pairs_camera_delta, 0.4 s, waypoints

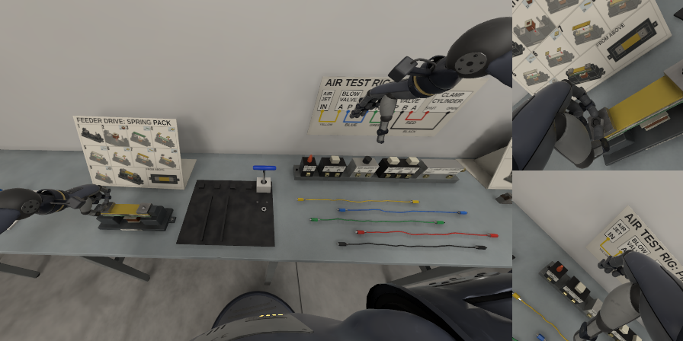R 301 -123 463, 0 67 75, -18 -73 65, 96, tips 15 -12 123, 21 106 124, 4 106 125, -13 107 122, -28 104 102. L -530 128 601, -1 67 74, 1 74 -67, 4, tips 18 -32 106, 18 -60 108, 7 -43 64, -10 -41 57, -21 -41 52. Base. Camera 622, 0 -66 -75

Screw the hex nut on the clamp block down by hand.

R: position x=+0 y=-1 z=+1 thumb thumb_x=+0 thumb_y=+0 thumb_z=+0 | L: position x=-1 y=+0 z=+1 rotation rx=+0.3 ry=+21.4 rz=+24.2 grip=-4 thumb thumb_x=+0 thumb_y=-4 thumb_z=-3 index index_x=+1 index_y=+7 index_z=-3 middle middle_x=+0 middle_y=+0 middle_z=-1 ring ring_x=+0 ring_y=+0 ring_z=+0 little little_x=+0 little_y=+0 little_z=+0 | base forward=+0 left=+0 turn_left=-0.1
